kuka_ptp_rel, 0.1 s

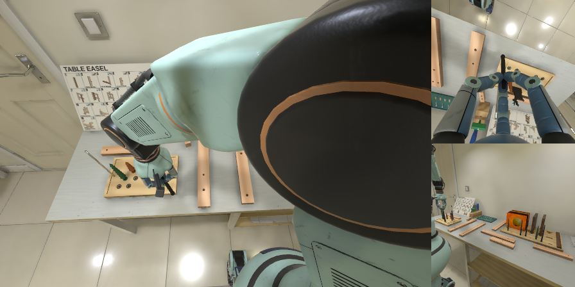R joints -56 21 109 -6 48 -25, 249 380 218, -1 -1 -100, 9 100 -1, 1, tips 0 -8 146, 9 4 146, -7 4 146. Torso joints 302. Base. Camera 40 213 742, 54 3 -84, 5 -100 0

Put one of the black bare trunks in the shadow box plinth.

PTP_REL {A1 -1.64, A2 2.42, A3 -4.00, A4 0.05, A5 1.71, A6 1.48}
GRIP(4.9)
